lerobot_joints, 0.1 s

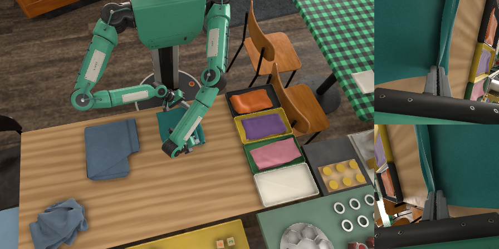R joints 66 36 -110 126 -163 40 127, 399 20 28, 28 67 -69, -2 -71 -70, 3. L joints 78 -16 -122 37 -87 109 -122, 614 17 27, -25 69 -68, 2 70 71, 3. Torso joints 656. Base. Camera 1044 -190 1293, -39 13 -91, 25 97 3
{"right_j1.pos": 66.1, "right_j2.pos": 36.4, "right_j3.pos": -110.2, "right_j4.pos": 126.4, "right_j5.pos": -163.0, "right_j6.pos": 39.7, "right_j7.pos": 126.7, "right_grip.pos": 2, "left_j1.pos": 78.5, "left_j2.pos": -15.5, "left_j3.pos": -122.0, "left_j4.pos": 37.4, "left_j5.pos": -87.4, "left_j6.pos": 109.0, "left_j7.pos": -122.2, "left_grip.pos": 2, "t1.pos": 655.7, "forward.pos": 0.0, "left.pos": 0.0, "turn_left.pos": 0.0}

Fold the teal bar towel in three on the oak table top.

{"right_j1.pos": 66.1, "right_j2.pos": 36.3, "right_j3.pos": -110.2, "right_j4.pos": 126.5, "right_j5.pos": -162.5, "right_j6.pos": 39.6, "right_j7.pos": 126.7, "right_grip.pos": 14, "left_j1.pos": 78.5, "left_j2.pos": -15.6, "left_j3.pos": -122.1, "left_j4.pos": 37.3, "left_j5.pos": -87.6, "left_j6.pos": 108.7, "left_j7.pos": -122.1, "left_grip.pos": 13, "t1.pos": 655.7, "forward.pos": 0.0, "left.pos": 0.0, "turn_left.pos": 0.0}
